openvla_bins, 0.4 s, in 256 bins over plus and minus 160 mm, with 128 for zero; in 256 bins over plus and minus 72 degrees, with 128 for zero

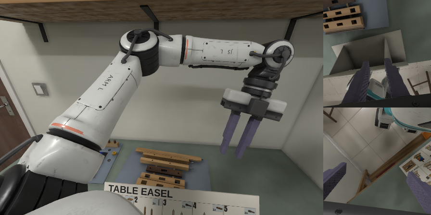R 248 216 -40, 0 91 43, -57 -35 74, 128. L 197 123 377, -21 94 27, 96 26 -13, 32. Base. Head 55 25. Camera 1401, 0 -91 -42

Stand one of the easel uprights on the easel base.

128 128 128 128 128 128 255 87 114 201 115 168 157 63 128 128 128 128 128
